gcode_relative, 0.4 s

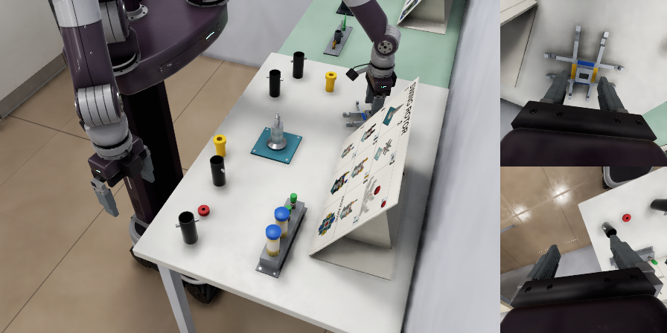R 323 -433 242, 0 0 -100, 0 100 0, 94. L 568 304 56, 0 0 -100, -60 80 0, 56. Base. Camera 858 -773 920, -39 56 -73, 84 55 -3

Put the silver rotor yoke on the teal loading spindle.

T2 G91 G1 X-1.1 Y0.9 Z-19.0
